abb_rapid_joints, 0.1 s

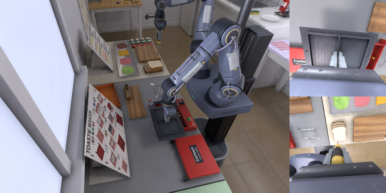R joints -31 -10 -36 105 -26 82 -1, 320 -353 1110, 0 0 -100, 0 -100 0, 29. L joints -31 31 -44 109 2 45 -10, 427 253 936, 0 0 -100, 0 -100 0, 5. Torso joints 525. Base. Camera 662 840 1691, -14 -71 -69, -98 20 -1
T_ROB_R: MoveAbsJ [-30.7,-10.2,-36.1,105.4,-26.3,81.7,-1.4], vmax, fine, tool0;
T_ROB_R: g_MoveTo 29.3;
T_ROB_L: MoveAbsJ [-31.0,30.8,-44.4,108.8,1.8,45.3,-9.7], vmax, fine, tool0;
T_ROB_L: g_MoveTo 4.8;
Set_torso [525.2];
Set_base [0.0,0.0,0.0];

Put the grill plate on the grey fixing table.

T_ROB_R: g_MoveTo 0.3;
T_ROB_L: MoveAbsJ [-26.2,31.6,-43.6,104.6,2.2,47.0,-13.4], vmax, fine, tool0;
T_ROB_L: g_MoveTo 0.3;
Set_base [-0.1,-0.1,0.0];
